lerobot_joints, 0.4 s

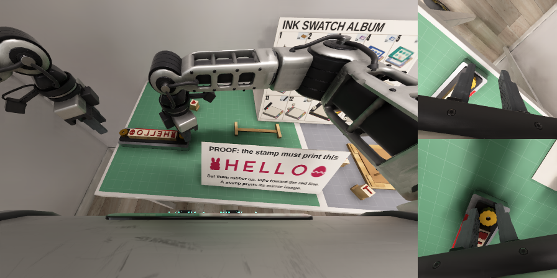R joints 81 2 -92 94 -100 89 -30, 349 77 48, 0 0 -100, -84 -55 0, 25. L joints 100 76 -107 119 -91 83 -21, 363 327 80, 0 0 -100, 90 44 0, 36. Torso joints 422. Base. Head 0 59. Camera 108 0 419, 52 0 -86, 0 -100 0
{"right_j1.pos": 80.7, "right_j2.pos": 1.6, "right_j3.pos": -91.7, "right_j4.pos": 94.3, "right_j5.pos": -99.5, "right_j6.pos": 89.0, "right_j7.pos": -30.4, "right_grip.pos": 23, "left_j1.pos": 100.2, "left_j2.pos": 76.2, "left_j3.pos": -106.8, "left_j4.pos": 118.9, "left_j5.pos": -90.9, "left_j6.pos": 82.7, "left_j7.pos": -21.2, "left_grip.pos": 33, "t1.pos": 421.6, "forward.pos": 0.0, "left.pos": 0.0, "turn_left.pos": 0.0, "pan.pos": 0.1, "tilt.pos": 58.9}

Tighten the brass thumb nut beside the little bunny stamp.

{"right_j1.pos": 79.7, "right_j2.pos": 1.6, "right_j3.pos": -90.8, "right_j4.pos": 94.7, "right_j5.pos": -100.4, "right_j6.pos": 90.0, "right_j7.pos": -8.4, "right_grip.pos": 19, "left_j1.pos": 100.2, "left_j2.pos": 76.2, "left_j3.pos": -106.8, "left_j4.pos": 118.9, "left_j5.pos": -90.9, "left_j6.pos": 82.7, "left_j7.pos": -21.3, "left_grip.pos": 33, "t1.pos": 421.6, "forward.pos": -0.2, "left.pos": 0.0, "turn_left.pos": 0.0, "pan.pos": 0.1, "tilt.pos": 58.9}
